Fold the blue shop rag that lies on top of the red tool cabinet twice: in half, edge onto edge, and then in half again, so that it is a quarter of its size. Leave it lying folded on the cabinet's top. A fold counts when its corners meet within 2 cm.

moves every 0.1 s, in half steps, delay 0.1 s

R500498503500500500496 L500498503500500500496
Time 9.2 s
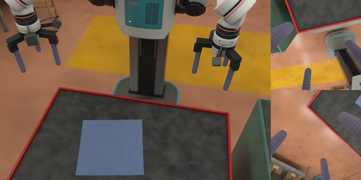C546 R416655432500600500598500480116e436589529 L563655415500600500402500520116e570582513

R509498495500500497500 L488498496499502502500
R522500484498502493489 L470498487496506505489
R538502471497504490500 L448500475494512511500
R551502461495504486492 L431502465492516514491
R561504451495504484500 L417504456491520515500
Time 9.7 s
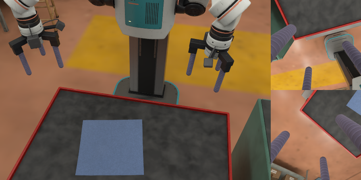C546 R424656425507600498597492478097e436592524 L552655409493600496404494528096e569584509

R567506446493504482491 L407506454489522517492
R570512443493506480500 L404510451488522519500
R571516444493506480491 L405514452490522520492
R571522444493506480500 L404518454490522520500
R571528444493506480492 L407522454488522519491
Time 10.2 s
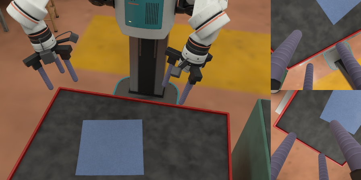C546 R443660409525596492593474474079e437603513 L526659395475596491415482549080e566593497

R567534446493504480500 L409528455487522520500
R562542449491504478496 L409536455487522520496
R557550456491506478500 L413544458488520519500
R553558460493506480500 L418554462490520520500
R546566467495506481500 L430566466490522520500
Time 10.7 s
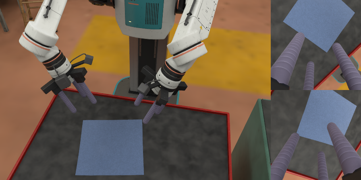C546 R460673394543589485584455472066e438615503 L501670383456589489431474567066e561608483

R535572474493506482500 L442578470488522519500
R525570481494504485500 L457580480491516515500
R515562491496502489500 L473576489493510510500
R508552499 L485564496495504506500
R502538501 L494548501
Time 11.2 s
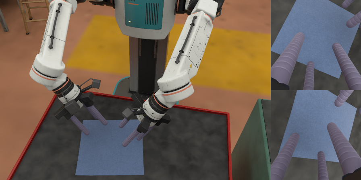C546 R466692389552583481578444471066e436622499 L491691377445583490443472577066e561621475

R500522503 L500526503
R499506504 L502508504
hold
hold
hold
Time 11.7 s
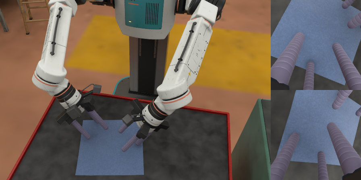C546 R466695389552583481578444471066e436623499 L491695377445583490443472577066e561622474

hold
hold
R501496506 L501496506
hold
R501496506
hold
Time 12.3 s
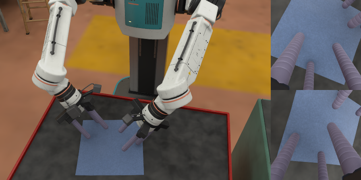C546 R466695389552583481578444471066e436623499 L491695377445583490443472577066e561622474

hold
L499500504
L498508503
L499516502498502499500
L500520500
L500512503
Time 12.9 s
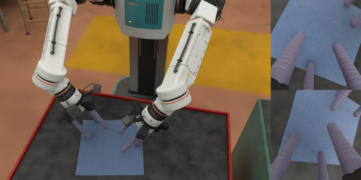C546 R466695389552583481578444471066e436622499 L490697377445583490444472578066e561623474

L501504506
L501504506
L500504503
hold
hold
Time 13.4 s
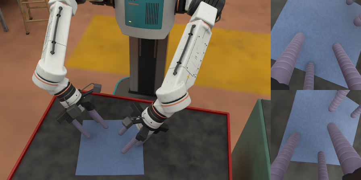C546 R467695389552583481578444471066e436622499 L490699377445583490444472578066e561624474

hold
L498504509501506498500
L498504516501514498500
L494504524500522500500
L492504530502526501500
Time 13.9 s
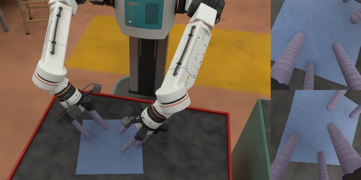C546 R467695389552583481578444471066e436623499 L490699379445583495451473583066e561625473

L493504532502530501500
L492504530500528500500
L493504525501522498500
L495504519503518500500
L497504513
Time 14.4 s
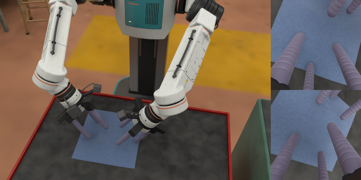C546 R467695389552583481578444471066e436622499 L488699384445583507470472591066e560629471

hold
hold
R499500504 L501504506500500500500
R487506510498506499500 L501504506500496500500
R476512514498510499500 L499504504502490501500
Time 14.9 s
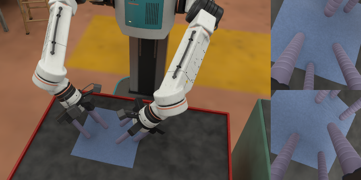C546 R465696390552583479577444469066e435621500 L488699385445583507471472592066e560629471

R483514512 L499504504502490501500
R495516506 L500504503500492500500
R500514503 L500504503501494498500
R502506501 L502504504
hold
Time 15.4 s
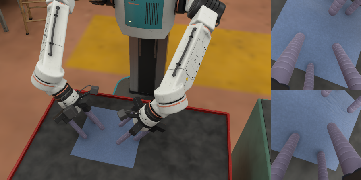C546 R463699391552583478576444468066e433620501 L488699385444583504465472589066e561627472

hold
R499504502500502500492 L502504504500498500490
R498504503502504501500 L503506502500496500490
R498506503502506501484 L503508502502494501490
R498506503500508500500 L504508501503492500500
R496502502500508500491 L504506501501490498490
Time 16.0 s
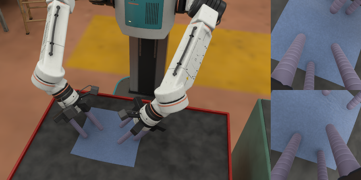C546 R463699391551583476575444465050e434619502 L489699384444583502462472588056e562625473

R495504504502508504500 L505506504501490496490
R498504503504510505493 L505506504500490493490
R498504503505514506500 L505506504500486493490
R498504503505516509493 L503506502502484491490
R496506505506516512500 L504506501503484487500
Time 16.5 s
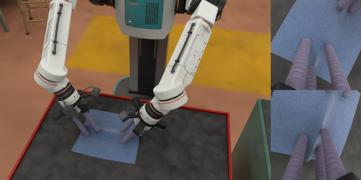C546 R461700391544586473573448455029e438615503 L490700384448585496451474583030e561620475

R496504505507516510492 L504504501501484486494
R495506504509518512493 L504506501501482486500
R496504502509518512495 L504506501504482485494
R498506503509514512500 L506508502504486485500
R495506504510512510490 L504506501503488487493
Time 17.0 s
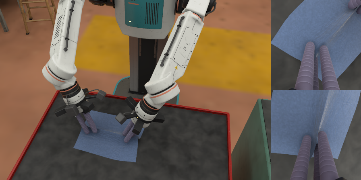C546 R461701391532591473570458442019e445614503 L491701384459591491437478574014e554618478

R496508505510510510481 L504508501504490485493
R496506505508506509500 L504506501503494487500
R496506505
L503506502
hold
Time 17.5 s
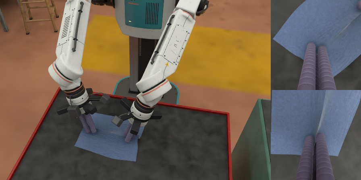C546 R460701392524594477568467434009e450615502 L491701384468594491430483569009e549618479

hold
R496494502 L503494502
R496482502 L503482502
R498462503 L502462501
R501444506 L500444503
R501436506 L501436506
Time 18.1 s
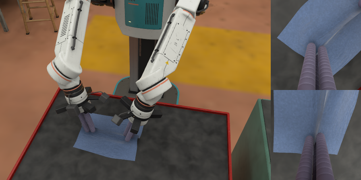C546 R459696391523595478568468434009e450613503 L491696383469595491430483569009e549616480

R499436502 L500440503
R498442499 L500444500500500500491
R500450497500500500500 L498448499
R502470501 L500468500
L500490503
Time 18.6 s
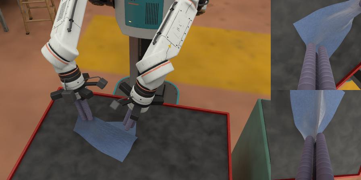C546 R459682391523595478568468434009e450612504 L491682383469595491429484569009e549615481

hold
R500498503
hold
hold
hold
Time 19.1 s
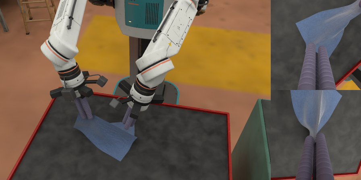C546 R459681391523595478568468434009e450611504 L491681383469595491430484569009e549615481

hold
hold
hold
hold
hold
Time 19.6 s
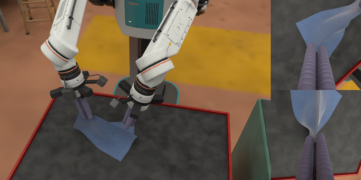C546 R459681391523595478568468434009e450611504 L491681383469595491430484569009e549615481

hold
hold
hold
hold
hold
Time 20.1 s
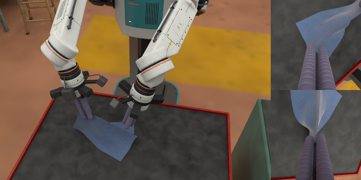C546 R459681391523595478568468434009e450611504 L491681383469595491430484569008e549615481

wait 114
L502500504500500503510
L500506503501500508539
L500512503503500512500
L499516502505500516500
L499520502504500521500
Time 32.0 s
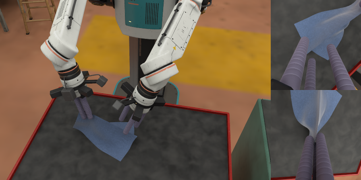C546 R459681391523595478568468434009e450611504 L491683383462592492431477569048e551615480

L497524500504500524500
L498520499504500524500
L500518500504500521500
L499512502503500515500
L499508502503500510500
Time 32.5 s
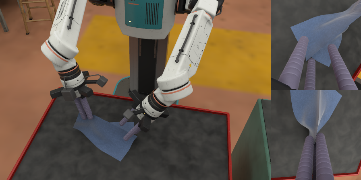C546 R460681391523595478568468434009e450611504 L491689382444583497438460567048e562620476

hold
L499498504
hold
R499498504
hold
L499500504
L492512504
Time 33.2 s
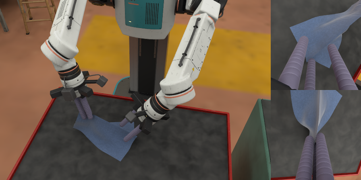C546 R459681391523595478568468434009e450611504 L491690382442581497438458567048e563620475

L486524505499500502496
L485526506
L490520507500500500486
L492514507
L494510508500500500489
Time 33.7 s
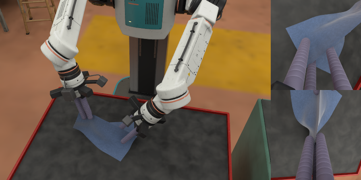C546 R459681391523595478568468434009e450611504 L488695382442581497439458567033e561622474

L497506508
L500502507500498500490
L500500507
hold
hold
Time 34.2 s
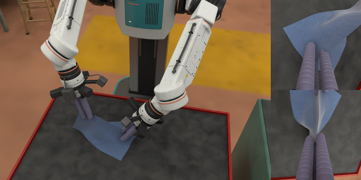C546 R459681391523595478568468434009e450611504 L487697383442581497438458566012e561622475

L500498503500502500494
L499500504500502500494
L501500506500500500495
L502496504500498500495
L500496503500500500495
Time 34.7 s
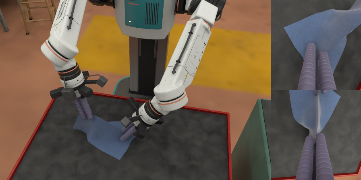C546 R459681391523595478568468434009e450611504 L487698384442581497439458567009e562621475

L500498503
hold
hold
hold
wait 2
R499496504 L503488502498500496500
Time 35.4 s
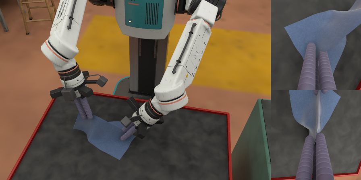C546 R459681391523595478568468434009e450611504 L487698384442581498439458567009e561622474

R499494504 L507478500496500489500
R499490504 L512466501495500484500
R499490504 L510458503495500481500
R499490504 L510452500493500477500
R500488503 L510450500492500474500
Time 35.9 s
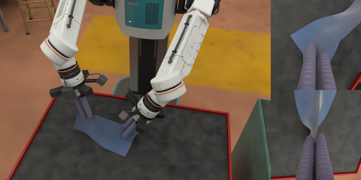C546 R459679391523595478568468434009e450611504 L489691383450587495435467568009e558618477

R500488503 L509450502494500475500
R500490503 L506454502496500476500
R500492503 L503464502496500482500
L502474504497500488500
R501496506 L503486502
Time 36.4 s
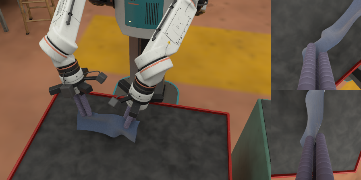C546 R459677391523595478568468434009e449611504 L491679383471595490429486569009e548615481

hold
hold
hold
hold
R500498503 L501498506
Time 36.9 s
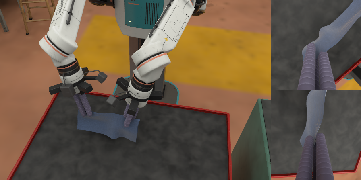C546 R459677391523595478568468434009e449611505 L491677382473596489429488569009e547615481

hold
hold
hold
hold
hold
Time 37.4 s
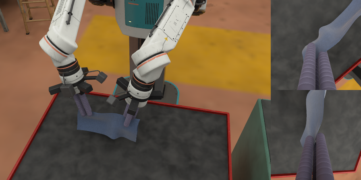C546 R459677391523595478568468434009e449611505 L491677383473596489429488569009e547615481

hold
hold
hold
hold
hold
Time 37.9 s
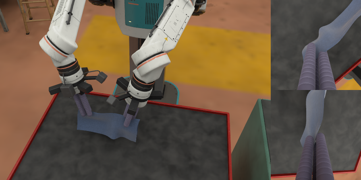C546 R459677391523595478568468434009e449611505 L491677383473596489429488569009e547615481

hold
hold
R499498504499500492500 L502500504498500493500
R499498504495500484500 L505500504497500488500
R496496505495500481500 L504498505495500486500
R496494505495500481500 L504498505497500488500
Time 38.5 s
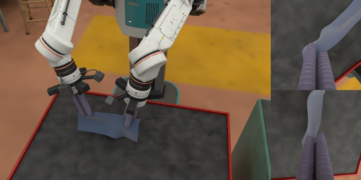C546 R459677391531592476565461435009e447610505 L492678382479597488428493569009e545616482

R499496504497500488500
L503500502500500497500
L505500504
hold
R500498503
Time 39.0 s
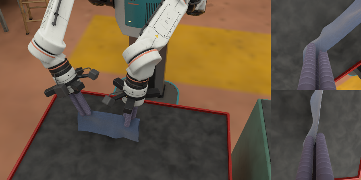C546 R459676391537589474562455436009e442609506 L492678383483598487428497569009e543616482

hold
hold
hold
L504500505
hold
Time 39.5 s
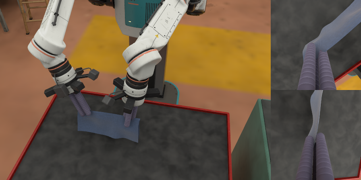C546 R459676391537589474562455436009e442609506 L492678383483598487428497569009e543616482

hold
hold
hold
hold
hold
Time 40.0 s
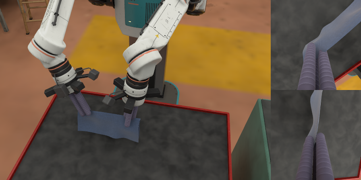C546 R459676391537589474562455436009e442609506 L492678383483598487428497569009e543615482

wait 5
R501500506 L502498504497500500500
R503510510494500501500 L503508510493500502500
R503518515488500503500 L504516518489500501500
R506518522484500505500 L506516525485500503500
R506518528484500505500 L505514529482500504500
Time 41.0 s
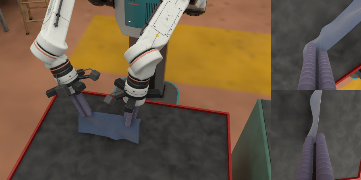C546 R459680393536588469563452438009e443603512 L492681385482597481428500570009e544606489

R507520530482500504500 L508516532482500504500
R507522533481500505500 L510520533480500503500
R508522539478500506500 L510520536478498503500
R508522542478500506500 L509520540476498504500
R509522545476500504500 L509520545475500503500
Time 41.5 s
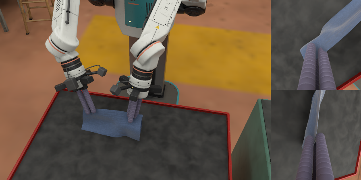C546 R462686402532582453565445448009e442592524 L495686394479590462427511568009e546592504

R510524543475500506500 L510524543475500503500
R510526543475500506500 L511526541475500503500
R509528540475500506500 L511526539475498503500
R509530537475500506500 L509528537476498504500
R506524532479500504500 L506524532479500504500
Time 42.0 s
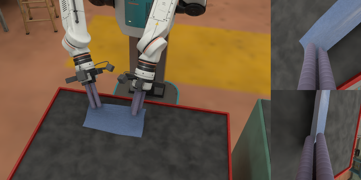C546 R464693412528572436569438461009e430589531 L497693404476579444427524564009e544586515

R506520525483500502515 L506520525482500504515
R505514514489500501500 L505514514489500501500
R502508507 L502508507
hold
R503500502
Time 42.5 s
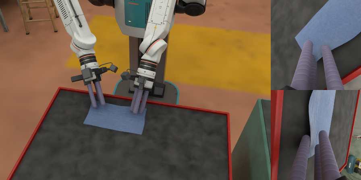C546 R465698418527563427570436470024e414595532 L498698409475570434426530560024e541585518

hold
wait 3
R504498505500500500503 L504498505500500500503
R504494511 L504494511
R507486520 L507488520
R508480526502500501500 L509482527503500500500
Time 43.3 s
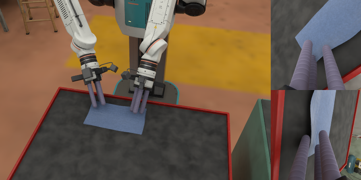C546 R465698419527563427570436469026e414593534 L499698411475570434426530560026e541584520

R507484520506502502500 L510478526506500499500
R507490513513504503500 L514480521510500497500
R508492509519504502500 L522476514515500494500
R510488510522504501500 L529472512518500493500
R513486510523504503505 L534466511520500493509
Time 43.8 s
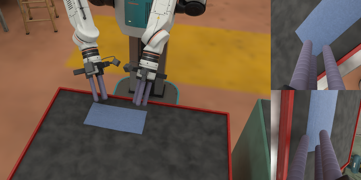C546 R467695423524570433570439462026e428586537 L502693416477576439427528562026e545581525

R518484506525504504500e627486499 L541462509523500493500e526492502
R522486501526506505514e616500491 L546462505525500491519e524496496
R521488496529506505500e605514482 L548460499526500490500e528500484
R522492494533506503510e584524469 L554458496530500488512
R525494491535508504500e552530459 L555458494531500489500
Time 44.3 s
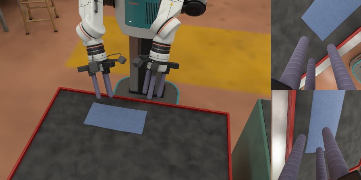C546 R472691424519585451570453446041e460583537 L513683417483589457429519567045e553578526

R520494490532506504500e525532454 L552460495529500489500
R511496496520504503500e496520466 L534474498517500491500
Re471506482
Re460500492 L498496506
Re459502491
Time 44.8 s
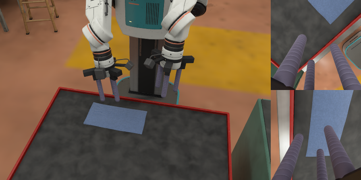C546 R476691421514594471568469434051e464587530 L524675416490596475430511571056e558580521

Re460504489
Re463504489
Re463504489
R502498501503500500509e467508487 L504496501503500500510
R508498496514504501500e492524468 L524480498514500495500
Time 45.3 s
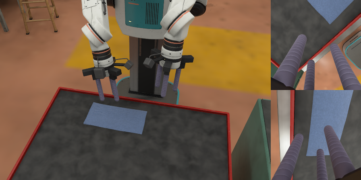C546 R476690421515594471568469434051e452588528 L524675416491597475430511571056e558580520

R517498488526506502518 L545464491523500493500
R523500483532506504500 L553464487526500490500
R523504483534506506504 L549470489525500491500
R520506487532506504500 L534474496519500492500
R516508492530506503500 L524478498512500494500
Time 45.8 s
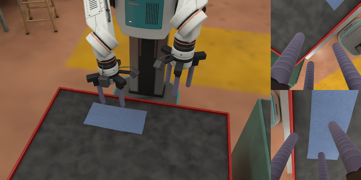C546 R481691417511599496565490424073e458602512 L535667413498600496430502572066e561585510

R511512496529506502500 L512486501507500498500
R507514498526504502500 L503494502
R503514500520504503500 L500498503501500498500
R500510503513502503500
R499504504507502500500
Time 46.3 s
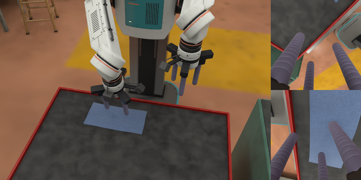C546 R484695415508598519561510421073e460620499 L538665412500600501431500572066e562586508

hold
hold
L498498503
hold
hold
hold
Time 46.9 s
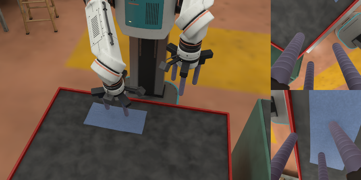C546 R484695415509597521560512421073e460621499 L538665412500600501431500572066e562586508

R496498505 L496496502
hold
hold
hold
R497512518500496500500
R494524528500494500500
